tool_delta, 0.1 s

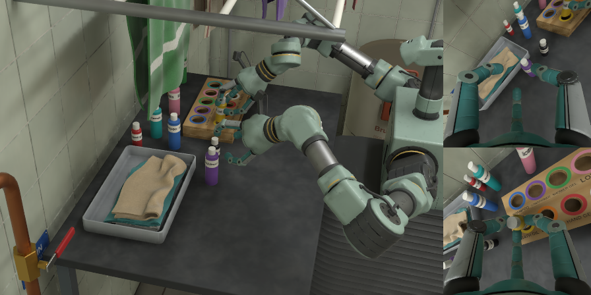R 33 924 1532, -68 73 8, 70 62 34, 24, tips 0 -20 146, 19 11 146, -16 9 146. L 42 856 1248, -63 57 53, 64 0 77, 54, tips 0 35 147, 30 -17 146, -30 -18 147. Base. Camera 1027, 2 57 82, 100 -3 0

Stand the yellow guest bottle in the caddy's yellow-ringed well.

R497502501497498499485t500505498i493492496m502500499 L500500500500500500501t500499500i500500500m500500500 B500500500
